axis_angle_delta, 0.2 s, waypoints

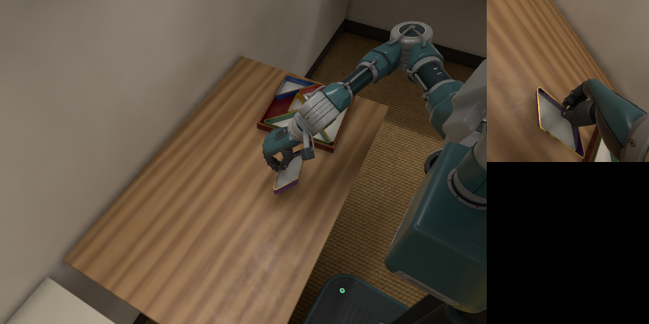R 429 -82 89, -13 -6 -99, 90 41 -14, 0, tips 15 40 124, 22 53 125, 2 51 125, -10 43 56, -22 42 51. Camera 167 436 908, 35 -47 -81, -83 -56 -3

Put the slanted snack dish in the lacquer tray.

position: 2.0 -2.7 0.0; rotation: 0.00 -0.34 -0.94 1.4; gripper: 0.0; thumb: 0.0 2.9 -1.5; index: -0.2 -1.5 -0.7; middle: 0.3 -1.1 -0.7; ring: 0.0 -0.1 0.0; little: 0.0 0.0 0.0
